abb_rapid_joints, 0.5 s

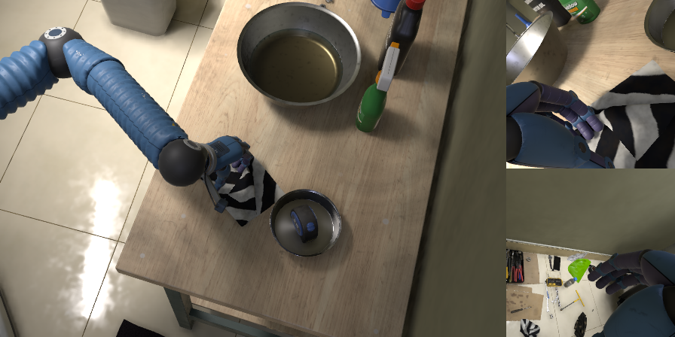R joints 111 18 -74 102 -112 102 -102, 688 103 1106, 0 0 -100, 100 0 0, 116, tips 15 -27 139, 23 111 142, 6 111 142, -11 112 137. L joints -54 61 83 110 43 -112 86, 279 931 897, 0 2 -100, 33 -94 -2, 58, tips 15 -3 143, 23 -76 142, 6 -76 142, -11 -77 137. Torso joints 225. Camera 746 693 2107, -35 22 -91, 47 88 4
T_ROB_R: MoveAbsJ [111.5,17.7,-73.7,101.7,-111.8,102.1,-101.8], vmax, fine, tool0;
T_ROB_R: g_MoveTo 116.2;
T_ROB_R: Set_thumb [15.0,-27.0,138.7];
T_ROB_R: Set_index [23.0,110.7,142.2];
T_ROB_R: Set_middle [6.1,111.0,142.1];
T_ROB_R: Set_ring [-10.6,111.5,137.5];
T_ROB_L: MoveAbsJ [-54.1,61.4,82.9,110.4,42.8,-111.6,85.9], vmax, fine, tool0;
T_ROB_L: g_MoveTo 58.0;
T_ROB_L: Set_thumb [15.0,-2.8,143.1];
T_ROB_L: Set_index [23.2,-75.7,142.3];
T_ROB_L: Set_middle [6.1,-75.8,142.0];
T_ROB_L: Set_ring [-10.6,-76.6,137.2];
Set_torso [224.5];

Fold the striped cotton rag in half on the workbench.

T_ROB_L: MoveAbsJ [-54.2,61.3,82.7,109.9,42.2,-111.0,85.4], vmax, fine, tool0;
T_ROB_L: g_MoveTo 73.7;
T_ROB_L: Set_thumb [15.2,5.8,141.6];
T_ROB_L: Set_index [23.2,-83.2,142.3];
T_ROB_L: Set_middle [6.1,-82.9,142.0];
T_ROB_L: Set_ring [-10.6,-84.2,137.2];
